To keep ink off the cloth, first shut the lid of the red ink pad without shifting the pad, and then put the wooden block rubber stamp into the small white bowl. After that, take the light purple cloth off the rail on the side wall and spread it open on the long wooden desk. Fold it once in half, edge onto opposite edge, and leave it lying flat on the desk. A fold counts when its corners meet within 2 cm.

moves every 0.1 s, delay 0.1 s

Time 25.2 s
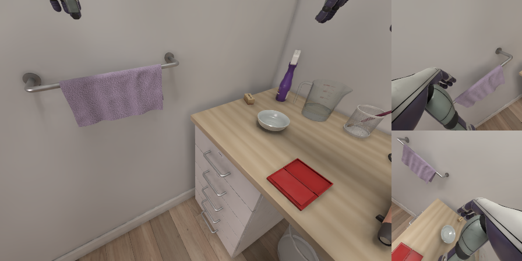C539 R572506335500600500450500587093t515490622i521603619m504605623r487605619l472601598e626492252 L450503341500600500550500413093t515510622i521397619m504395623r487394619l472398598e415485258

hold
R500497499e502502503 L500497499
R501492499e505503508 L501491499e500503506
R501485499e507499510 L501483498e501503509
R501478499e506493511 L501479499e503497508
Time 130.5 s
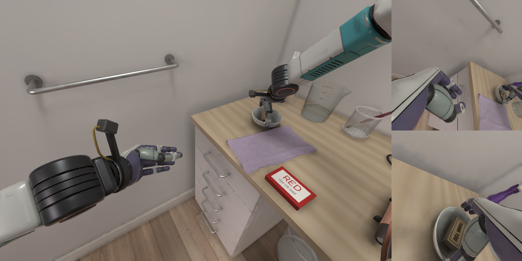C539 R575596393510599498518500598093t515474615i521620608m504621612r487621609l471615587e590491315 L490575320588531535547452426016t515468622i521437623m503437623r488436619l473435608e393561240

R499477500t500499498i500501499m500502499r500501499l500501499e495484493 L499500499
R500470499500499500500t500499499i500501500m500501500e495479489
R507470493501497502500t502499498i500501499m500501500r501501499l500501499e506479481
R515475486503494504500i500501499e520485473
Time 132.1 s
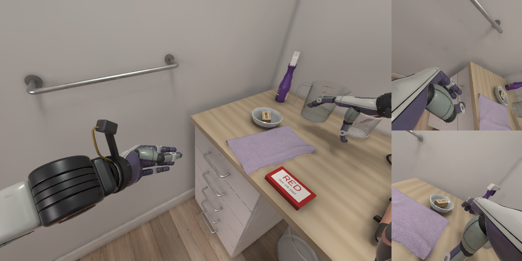C539 R612581359469594516466473590093t515472611i521621607m504623612r488623608l470617585e616486279 L490575320588531536547452426016t515468622i521437623m503437623r488436619l473435608e393561240

R524502477504489507500
R517501483502492505500
R509500491501495503500
R503500497
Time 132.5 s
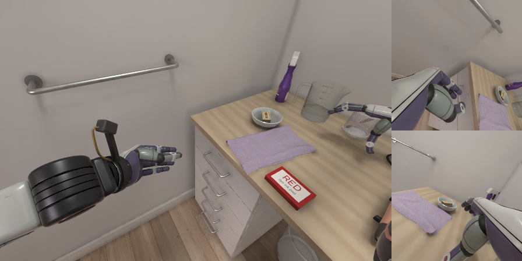C539 R623581348457589516455463581093t515472611i521621607m504623612r488623608l470617585e620494279 L490575320588531536547452426016t515468622i521437623m503437623r488436619l473435608e393561240

hold
hold
hold
R501499500
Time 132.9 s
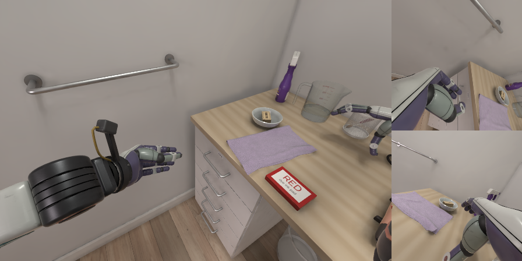C539 R623582348456588515454463580093t515472611i521621607m504623612r488623608l470617585e621495279 L490575320588531536547452426016t515468622i521437623m503437623r488436619l473435608e393561240

R498500502500501500500 L500500500
R492502506500503500500 L499500500
R486503511501505499500
R478506517501509498500
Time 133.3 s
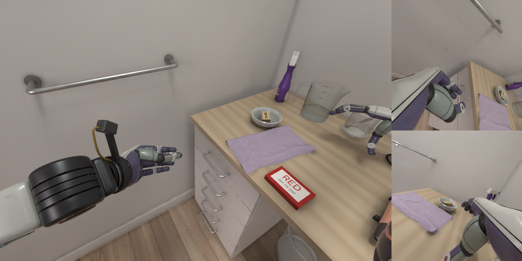C539 R622582349456588516455463581093t515472611i521621607m504623612r488623608l470617585e621494279 L490575320588531536547452426016t515468622i521437623m503437623r488436619l473435608e393561240

R471509521501512497500
R468510523501513497500
R471509522501513497500
R476509517501509498500
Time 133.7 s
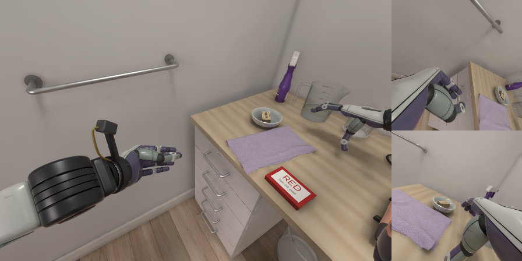C539 R610586358463590524468463587093t515472611i521621607m504623612r488623608l470617585e621493277 L490575320588531536547452426016t515468622i521437623m503437623r488436619l473435608e393561240

R481509512501505499500
R485508510501503500500
R490506506 L500499500
R495503502
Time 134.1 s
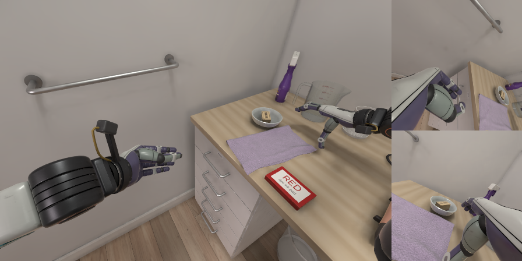C539 R602590365467590529476463590093t515472611i521621607m504623612r488623608l470617585e623498276 L490575320588531536547452426016t515468622i521437623m503437623r488436619l473435608e393561240

hold
hold
R501500500
hold
R500503500
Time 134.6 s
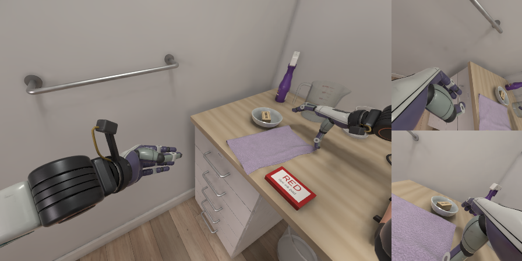C539 R600591366467590529476462590093t515472611i521621607m504623612r488623608l470617585e624499277 L490575320588531536547452426016t515468622i521437623m503437623r488436619l473435608e393561240

R500508500
R501511500
R501511499
R500508499
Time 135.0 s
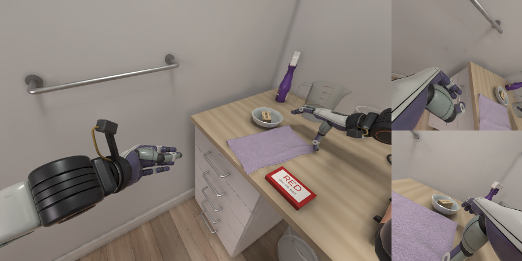C539 R600594366467590529476462590093t515472611i521621607m504623612r488623608l470617585e624501278 L490575320588531536547452426016t515468622i521437623m503437623r488436619l473435608e393561240

R500503499
R501500500
hold
hold
